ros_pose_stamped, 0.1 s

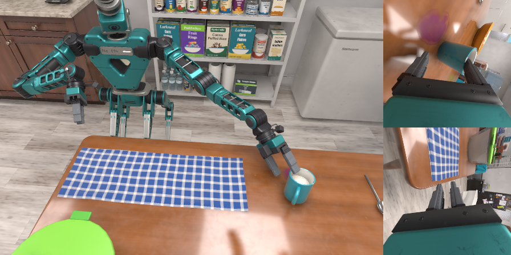R 476 -58 107, 80 26 -54, 52 14 84, 20. L 619 737 62, 62 53 -58, 44 37 82, 85. Camera 1163 449 761, -72 -6 -69, -9 100 1
right_pose: {position: {x: 0.4756, y: -0.0580, z: 0.1065}, orientation: {x: 0.526, y: 0.703, z: 0.392, w: 0.276}}
right_gripper: {position: 0.0199}
left_pose: {position: {x: 0.6195, y: 0.7367, z: 0.0618}, orientation: {x: 0.372, y: 0.806, z: 0.419, w: 0.191}}
left_gripper: {position: 0.0849}

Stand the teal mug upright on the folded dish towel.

right_pose: {position: {x: 0.4757, y: -0.0577, z: 0.1065}, orientation: {x: 0.526, y: 0.703, z: 0.391, w: 0.276}}
left_pose: {position: {x: 0.6209, y: 0.7407, z: 0.0594}, orientation: {x: 0.367, y: 0.798, z: 0.433, w: 0.200}}
left_gripper: {position: 0.0845}
